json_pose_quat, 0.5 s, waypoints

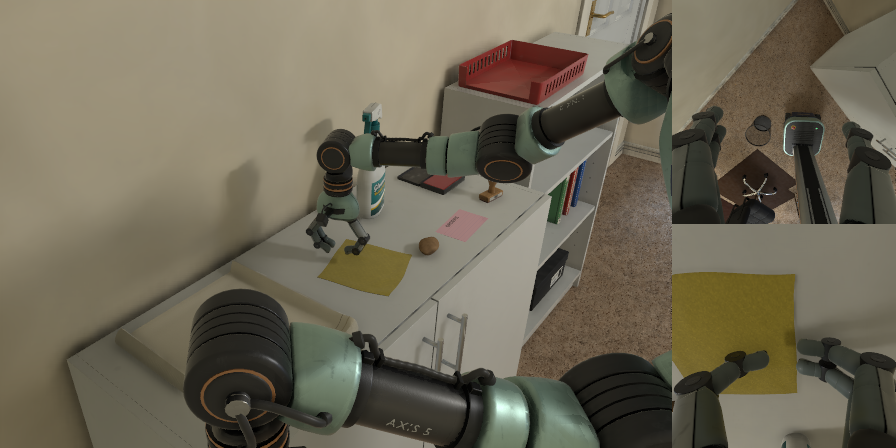R 509 -560 23, 0 0 -100, 87 -49 0, 26, tips 0 -23 129, 12 20 130, -12 20 131. L 657 237 247, 0 0 -100, 0 -100 0, 126, tips 0 75 145, 12 -74 147, -12 -74 147. Camera 624 556 778, -8 -85 -52, -99 10 0
{"right": {"position": [0.509, -0.560, 0.023], "rotation": [0.002, -0.863, -0.506, -0.001], "gripper": 0.026, "thumb": [0.000, -0.023, 0.129], "index": [0.012, 0.020, 0.130], "middle": [-0.012, 0.020, 0.131]}, "left": {"position": [0.657, 0.237, 0.247], "rotation": [0.002, -1.000, 0.001, 0.001], "gripper": 0.126, "thumb": [0.000, 0.075, 0.145], "index": [0.012, -0.074, 0.147], "middle": [-0.012, -0.074, 0.147]}}

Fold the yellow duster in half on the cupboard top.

{"right": {"position": [0.514, -0.562, -0.002], "rotation": [0.002, -0.862, -0.506, 0.002], "gripper": 0.024, "thumb": [0.000, -0.021, 0.129], "index": [0.012, 0.019, 0.130], "middle": [-0.012, 0.020, 0.130]}, "left": {"rotation": [0.001, -1.000, 0.001, 0.001]}}
